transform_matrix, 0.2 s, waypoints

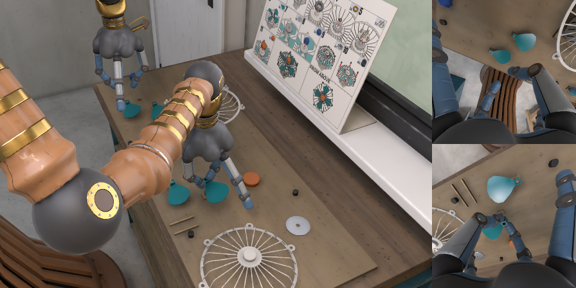R 524 -205 68, 0 0 -100, 92 39 0, 9, tips 0 -13 179, 131 0 169, 1 15 179, -134 0 167. L 443 188 139, 0 0 -100, 95 -32 0, 30, tips 0 25 179, 146 0 157, 0 -25 179, -146 0 157. Base. Camera 230 -881 819, 33 68 -65, 90 -43 0
right matrix: -0.388 0.922 -0.002 0.524 0.922 0.388 0.000 -0.205 0.000 -0.002 -1.000 0.068; gripper: 0.009; thumb: 0.000 -0.013 0.179; index: 0.131 0.000 0.169; middle: 0.001 0.015 0.179; ring: -0.134 0.000 0.167
left matrix: 0.317 0.948 -0.002 0.443 0.948 -0.317 -0.001 0.188 -0.002 -0.002 -1.000 0.139; gripper: 0.030; thumb: 0.000 0.025 0.179; index: 0.146 0.000 0.157; middle: 0.000 -0.025 0.179; ring: -0.146 0.000 0.157
base: 0.000 0.000 0.000

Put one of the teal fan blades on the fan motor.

right matrix: -0.599 0.801 0.000 0.537 0.801 0.599 0.008 -0.176 0.006 0.005 -1.000 0.083; gripper: 0.000; thumb: 0.000 -0.009 0.177; middle: -0.001 0.010 0.177; ring: -0.131 0.000 0.169
left matrix: 0.317 0.948 -0.003 0.443 0.948 -0.317 -0.001 0.188 -0.002 -0.002 -1.000 0.139; thumb: 0.000 0.025 0.178; index: 0.147 0.000 0.157; ring: -0.146 0.000 0.158
